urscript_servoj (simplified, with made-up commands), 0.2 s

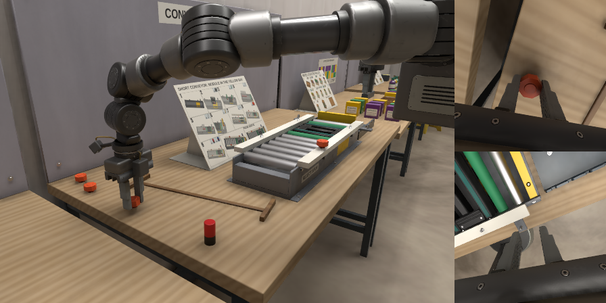R joints 126 51 -120 130 -75 16 -15, 411 -339 1047, 0 0 -100, 0 -100 0, 30. L joints 88 52 -118 51 -65 17 -68, 540 613 849, 0 0 -100, 33 -94 0, 30. Torso joints 754. Base. Camera -114 916 1214, 69 -65 -33, -69 -73 1
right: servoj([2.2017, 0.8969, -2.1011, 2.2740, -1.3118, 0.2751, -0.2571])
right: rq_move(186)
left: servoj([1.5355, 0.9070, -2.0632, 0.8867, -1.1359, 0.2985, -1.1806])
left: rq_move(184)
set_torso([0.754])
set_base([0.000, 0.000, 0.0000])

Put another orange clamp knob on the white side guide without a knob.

right: servoj([2.2017, 0.8984, -2.1016, 2.2736, -1.3119, 0.2747, -0.2590])
left: servoj([1.6198, 0.9391, -2.0181, 1.0190, -1.2376, 0.2257, -1.0513])
left: rq_move(255)
set_base([0.000, 0.000, -0.0001])
